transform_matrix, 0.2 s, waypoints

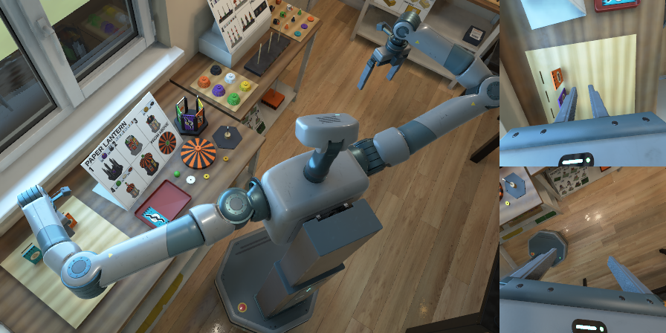R 360 -482 476, 0 0 -100, 0 -100 0, 128. L 351 766 154, -6 -5 -100, -85 -51 7, 29. Base. Camera -291 456 1490, 42 -28 -87, -41 -91 9
right matrix: 1.000 0.001 -0.002 0.360 0.001 -1.000 0.002 -0.482 -0.002 -0.002 -1.000 0.476; gripper: 0.128
left matrix: 0.516 -0.854 -0.060 0.351 -0.856 -0.514 -0.046 0.766 0.009 0.075 -0.997 0.154; gripper: 0.029
base: 0.000 0.000 0.000

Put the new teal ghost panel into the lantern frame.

right matrix: 1.000 0.001 -0.001 0.360 0.001 -1.000 0.001 -0.482 -0.001 -0.001 -1.000 0.476
left matrix: 0.516 -0.856 -0.024 0.343 -0.857 -0.516 -0.014 0.883 0.000 0.028 -1.000 0.158; gripper: 0.025
base: 0.000 0.000 -0.001
